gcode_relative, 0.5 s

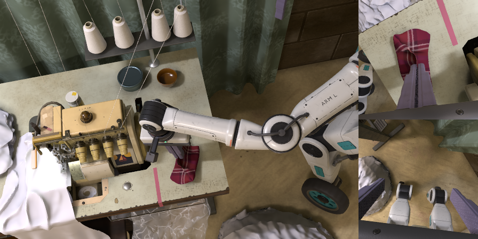R 367 63 239, 0 0 -100, 0 -100 0, 128. L 415 603 62, -11 -12 -99, 87 48 -15, 2. Camera 59 939 1174, 33 -34 -88, -81 -58 -8

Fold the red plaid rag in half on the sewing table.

T2 G91 G1 X10.5 Y8.5 Z-22.4 A-5.4 B-9.8 C0.4 S0.2
